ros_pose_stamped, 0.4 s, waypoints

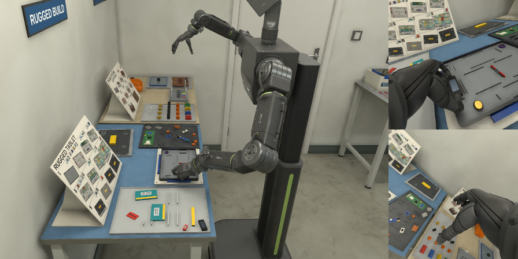R 394 -410 463, 0 0 -100, 100 0 0, 81, tips 13 -10 103, 18 89 104, 3 89 105, -11 90 102, -24 88 86. L 395 116 30, 1 -48 -88, -100 1 -2, 29, tips 13 -11 91, 13 -69 92, 5 -37 53, -9 -35 47, -18 -35 42. Base. Camera 434 1302 875, -6 -89 -46, -100 5 3
right_pose: {position: {x: 0.3941, y: -0.4099, z: 0.4634}, orientation: {x: -0.707, y: -0.707, z: 0.000, w: 0.002}}
right_gripper: {position: 0.0806}
right_thumb: {thumb_x: 0.0125, thumb_y: -0.0103, thumb_z: 0.1033}
right_index: {index_x: 0.0177, index_y: 0.0890, index_z: 0.1043}
right_middle: {middle_x: 0.0033, middle_y: 0.0895, middle_z: 0.1053}
right_ring: {ring_x: -0.0105, ring_y: 0.0899, ring_z: 0.1022}
right_little: {little_x: -0.0237, little_y: 0.0878, little_z: 0.0858}
left_pose: {position: {x: 0.3946, y: 0.1156, z: 0.0296}, orientation: {x: 0.682, y: -0.689, z: 0.180, w: 0.169}}
left_gripper: {position: 0.0294}
left_thumb: {thumb_x: 0.0128, thumb_y: -0.0112, thumb_z: 0.0912}
left_index: {index_x: 0.0130, index_y: -0.0690, index_z: 0.0917}
left_middle: {middle_x: 0.0054, middle_y: -0.0375, middle_z: 0.0529}
left_ring: {ring_x: -0.0085, ring_y: -0.0350, ring_z: 0.0471}
left_little: {little_x: -0.0183, little_y: -0.0350, little_z: 0.0424}
base: {forward: 0.0000, left: 0.0000, turn_left: 0.000}

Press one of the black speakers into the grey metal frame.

right_pose: {position: {x: 0.3942, y: -0.4099, z: 0.4635}, orientation: {x: -0.707, y: -0.707, z: 0.000, w: 0.002}}
left_pose: {position: {x: 0.3954, y: 0.1142, z: 0.0203}, orientation: {x: 0.683, y: -0.693, z: 0.173, w: 0.150}}
left_gripper: {position: 0.0141}
left_thumb: {thumb_x: 0.0126, thumb_y: -0.0160, thumb_z: 0.0900}
left_index: {index_x: 0.0132, index_y: -0.0621, index_z: 0.0903}
left_ring: {ring_x: -0.0086, ring_y: -0.0352, ring_z: 0.0470}
left_little: {little_x: -0.0180, little_y: -0.0350, little_z: 0.0423}
